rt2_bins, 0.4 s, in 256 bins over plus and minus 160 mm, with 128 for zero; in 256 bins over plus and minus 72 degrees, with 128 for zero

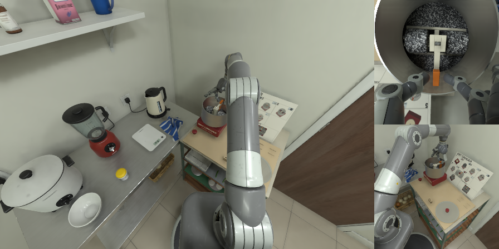R 779 -40 1121, 1 5 -100, 56 83 4, 27, tips 0 -26 175, 30 114 166, 0 24 178, -30 113 167. Base. Camera 17 161 1745, 64 4 -76, 6 -100 0

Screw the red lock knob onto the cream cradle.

0 128 128 130 128 128 128 205 128 127 129 128 130 126 128 128 128 128 132 125 128 128 128
